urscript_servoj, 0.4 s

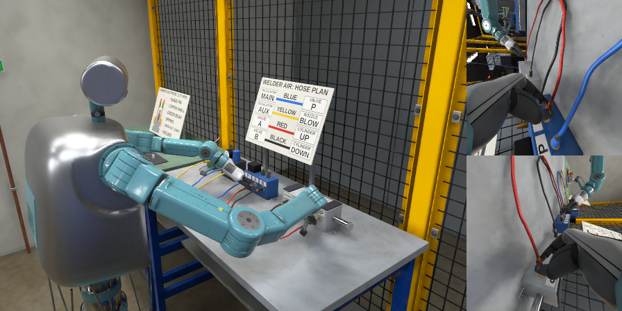R joints 57 47 -49 70 101 -48 -106, 641 -302 900, 67 0 -75, -1 100 0, 1, tips 15 36 124, 16 60 125, 7 45 62. L joints 70 28 -75 79 66 -33 -55, 640 58 899, 67 0 -74, 0 100 0, 2, tips 15 -35 124, 16 -59 126, 7 -45 63. Torso joints 301. Base. Camera -194 -1062 1534, 53 78 -34, 82 -57 -2
servoj([1.0021, 0.8251, -0.8569, 1.2264, 1.7620, -0.8454, -1.8587]) # right
rq_move(251) # right
set_thumb([0.015, 0.036, 0.124]) # right
set_index([0.016, 0.060, 0.125]) # right
set_middle([0.007, 0.045, 0.062]) # right
servoj([1.2282, 0.4802, -1.3071, 1.3806, 1.1436, -0.5823, -0.9659]) # left
rq_move(251) # left
set_thumb([0.015, -0.035, 0.124]) # left
set_index([0.016, -0.059, 0.126]) # left
set_middle([0.007, -0.045, 0.063]) # left
set_torso([0.301])
set_base([0.000, 0.000, 0.0000])

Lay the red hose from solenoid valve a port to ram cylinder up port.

servoj([1.0032, 0.8220, -0.8572, 1.2218, 1.7608, -0.8441, -1.8601]) # right
rq_move(240) # right
set_thumb([0.015, 0.033, 0.124]) # right
set_index([0.016, 0.063, 0.125]) # right
servoj([1.2283, 0.4786, -1.3068, 1.3759, 1.1423, -0.5811, -0.9678]) # left
rq_move(240) # left
set_thumb([0.015, -0.032, 0.124]) # left
set_index([0.016, -0.062, 0.126]) # left
set_base([0.000, 0.000, 0.0001])
